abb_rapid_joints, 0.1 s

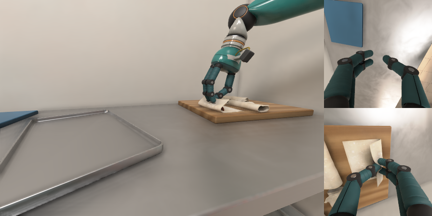R joints 116 92 -89 101 118 -73 -56, 508 -303 904, 2 30 -95, 7 95 30, 0, tips 0 -3 145, 12 8 147, -12 7 146. L joints 122 107 -78 120 104 -88 44, 442 367 982, 17 1 -99, -98 -6 -17, 21, tips 0 20 145, 12 -19 146, -12 -19 146. Torso joints 378. Base. Head -18 12. Camera 183 -29 955, 93 -30 -21, -31 -95 0
T_ROB_R: MoveAbsJ [115.8,92.5,-88.6,101.1,117.9,-72.6,-55.8], vmax, fine, tool0;
T_ROB_R: g_MoveTo 0.0;
T_ROB_R: Set_thumb [0.0,-3.1,145.0];
T_ROB_R: Set_index [11.5,7.5,147.4];
T_ROB_R: Set_middle [-11.5,7.1,146.4];
T_ROB_L: MoveAbsJ [121.6,107.2,-78.1,119.5,104.1,-88.2,44.0], vmax, fine, tool0;
T_ROB_L: g_MoveTo 21.2;
T_ROB_L: Set_thumb [0.0,19.6,145.2];
T_ROB_L: Set_index [11.5,-18.8,146.5];
T_ROB_L: Set_middle [-11.5,-18.6,146.3];
Set_torso [378.3];
Set_base [0.0,0.0,0.0];
Set_head [-17.9,12.0];

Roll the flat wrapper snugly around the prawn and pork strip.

T_ROB_R: MoveAbsJ [115.2,93.1,-88.3,101.0,119.1,-72.0,-57.2], vmax, fine, tool0;
T_ROB_R: g_MoveTo 0.4;
T_ROB_R: Set_thumb [0.0,2.2,142.5];
T_ROB_R: Set_index [11.5,0.4,144.5];
T_ROB_R: Set_middle [-11.5,3.2,145.0];
T_ROB_L: g_MoveTo 21.3;
T_ROB_L: Set_thumb [0.0,19.6,145.3];
T_ROB_L: Set_index [11.5,-19.1,146.8];
Set_base [0.1,-0.1,0.0];
